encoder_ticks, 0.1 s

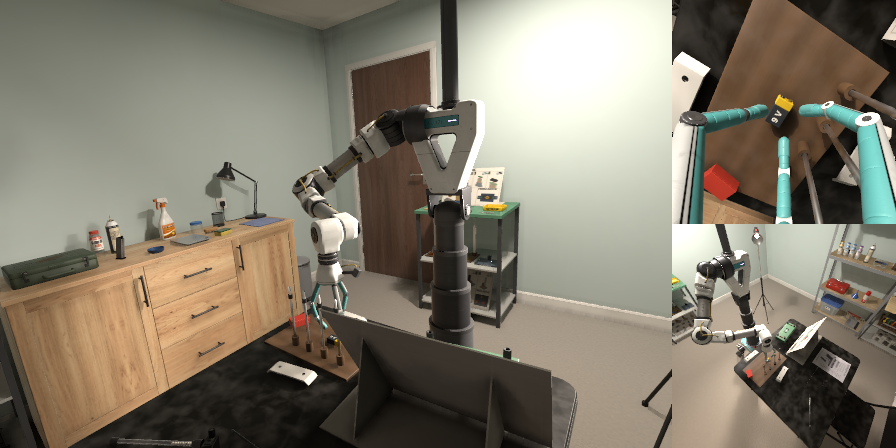R joints 47 44 -81 109 53 -80 66, 469 -174 782, 0 0 -100, 100 0 0, 43, tips 0 -28 199, 24 14 200, -24 14 199. Torso joints 470. Camera 1170 476 1307, -74 -64 -22, -64 76 -8
2580,2551,1123,3288,2655,1142,2795,43,0,-28,199,24,14,200,-24,14,199,470

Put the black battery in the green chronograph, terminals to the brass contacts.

2585,2557,1112,3281,2657,1157,2797,43,0,-28,199,24,13,199,-24,14,199,471
